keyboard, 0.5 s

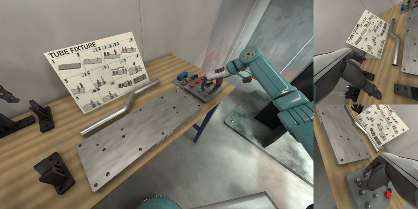R 271 419 475, -1 100 0, -94 -1 35, 14, tips 15 26 125, 15 67 125, 6 44 74. L -407 239 175, 0 100 0, 0 0 -100, 96, tips 15 12 123, 21 -106 124, 4 -106 125. Base. Camera 1337, 0 75 67, 100 0 0

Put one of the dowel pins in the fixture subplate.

R> d1 f24 s1 x12 thumb -1 8 -1 index 0 -8 0
